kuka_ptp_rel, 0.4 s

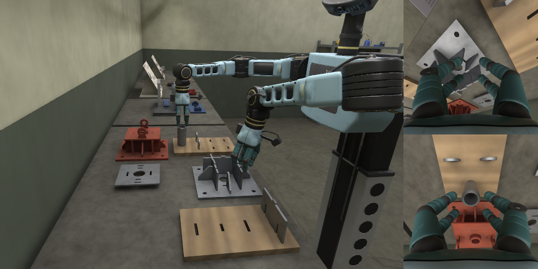R joints 85 45 -87 69 87 -88 -65, 575 -315 137, 0 0 -100, 2 100 0, 46, tips 19 -31 131, 19 31 131, -19 31 131, -19 -31 131. L joints 104 43 -112 122 85 -66 -50, 408 98 124, 13 -11 -99, 65 76 0, 28, tips 19 22 131, 19 -22 131, -19 -22 131, -19 22 131. Torso joints 738. Base. Camera 659 820 498, -14 -93 -35, -99 14 3

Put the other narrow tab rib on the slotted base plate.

R: PTP_REL {A1 0.05, A2 -0.09, A3 0.01, A4 -0.14, A5 0.02, A6 -0.08, A7 -0.05}
R: GRIP(46.3)
L: PTP_REL {A1 3.51, A2 24.78, A3 -4.79, A4 4.70, A5 5.11, A6 -2.08, A7 -51.16}
L: GRIP(28.0)
